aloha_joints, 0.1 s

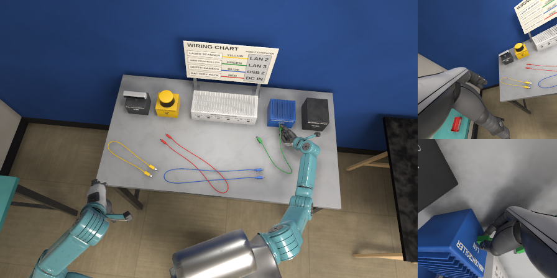R joints 21 38 27 61 66 -62 136, 541 -605 42, 100 4 -5, -6 18 -98, 0, tips 11 38 124, 16 59 126, 7 45 63. L joints 125 48 -59 110 94 -115 61, 390 227 488, 0 0 -100, -100 0 0, 96, tips 15 12 123, 21 -106 124, 4 -106 125. Torso joints 341. Base. Camera 85 21 1434, 36 -17 -92, -41 -91 1
[2.179, 0.840, -1.037, 1.917, 1.633, -2.007, 1.065, 1.00, 0.015, 0.012, 0.123, 0.021, -0.106, 0.124, 0.004, -0.106, 0.125, 0.358, 0.668, 0.465, 1.062, 1.150, -1.078, 2.370, 0.00, 0.011, 0.038, 0.124, 0.016, 0.059, 0.126, 0.007, 0.045, 0.063, 0.341, 0.000, 0.000, 0.000]

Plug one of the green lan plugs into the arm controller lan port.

[2.178, 0.841, -1.038, 1.916, 1.632, -2.006, 1.064, 1.00, 0.015, 0.012, 0.123, 0.021, -0.106, 0.124, 0.004, -0.106, 0.125, 0.359, 0.663, 0.464, 1.071, 1.145, -1.069, 2.375, 0.00, 0.020, 0.070, 0.108, 0.023, 0.023, 0.107, 0.007, 0.045, 0.063, 0.341, 0.000, 0.000, 0.000]
